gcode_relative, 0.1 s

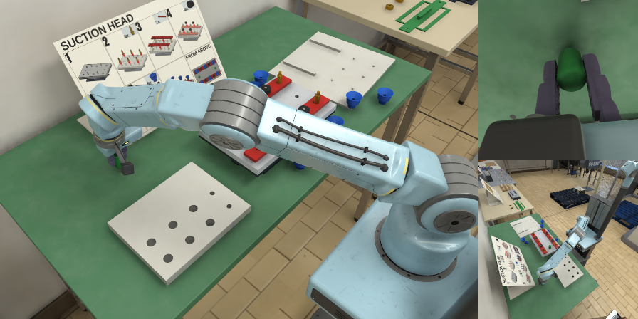R 715 291 38, 21 0 -98, -1 -100 -1, 23. Base. Camera 31 583 769, 46 -50 -73, -74 -67 0

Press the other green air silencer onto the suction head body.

G91 G1 X0.0 Y0.0 Z0.0 A0.0 B0.0 C0.0 S0.0
